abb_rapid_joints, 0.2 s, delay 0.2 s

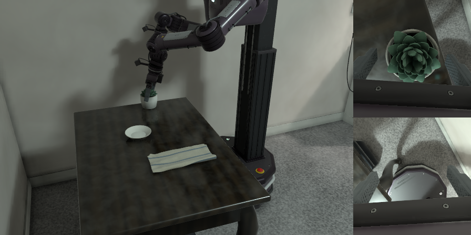R joints -15 13 -11 129 11 -106 34, 371 -215 175, 13 -7 -99, -50 -87 0, 110. L joints 56 19 -84 80 -61 -36 108, 488 2 68, 22 -12 -97, -49 -87 0, 110. Torso joints 737. Camera 860 1414 680, -30 -84 -45, -94 35 -1
T_ROB_R: MoveAbsJ [-15.2,12.7,-11.3,129.1,11.3,-105.6,34.0], vmax, fine, tool0;
T_ROB_R: g_MoveTo 110.0;
T_ROB_L: MoveAbsJ [56.1,19.0,-84.4,79.9,-60.9,-36.1,107.6], vmax, fine, tool0;
T_ROB_L: g_MoveTo 110.0;
Set_torso [737.2];

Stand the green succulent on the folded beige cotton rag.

T_ROB_R: MoveAbsJ [-15.2,12.7,-11.3,129.0,11.3,-105.5,34.0], vmax, fine, tool0;
T_ROB_L: MoveAbsJ [54.4,16.7,-86.2,73.8,-55.1,-35.1,102.6], vmax, fine, tool0;
